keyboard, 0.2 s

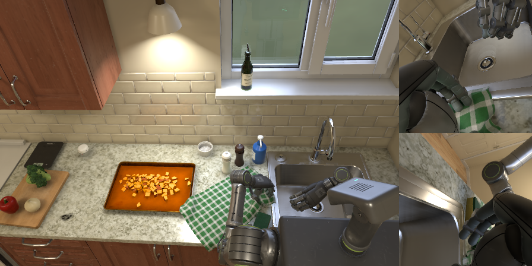R 397 1331 899, -50 79 34, -67 -11 -73, 40, tips 18 27 148, 25 84 150, 5 84 149, -15 85 144, -33 88 130. L 239 1362 967, 7 100 3, -90 8 -42, 41, tips 18 -26 147, 25 -86 150, 4 -86 149, -15 -86 145, -33 -88 130. Camera 2292, -4 68 73, 100 7 0

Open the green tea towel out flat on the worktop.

L> a3 w1 z4
